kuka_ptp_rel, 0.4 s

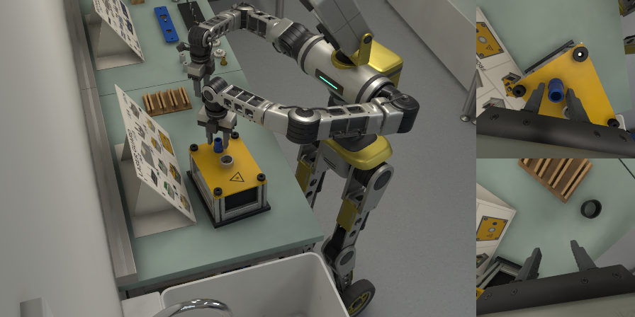R joints -26 76 37 124 -94 106 87, 296 -407 158, 0 1 -100, -87 -49 -1, 58. L joints 98 -16 -96 62 -80 87 -72, 415 -150 165, 0 1 -100, -52 85 1, 42. Torso joints 477. Base. Camera 1179 964 1475, -42 -56 -72, -80 61 0

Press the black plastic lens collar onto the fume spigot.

R: PTP_REL {A1 -17.16, A2 -16.11, A3 18.05, A4 -1.46, A5 -9.23, A6 1.52, A7 -12.76}
R: GRIP(68.0)
L: PTP_REL {A1 4.32, A2 0.92, A3 3.16, A4 0.45, A5 2.65, A6 3.73, A7 2.02}
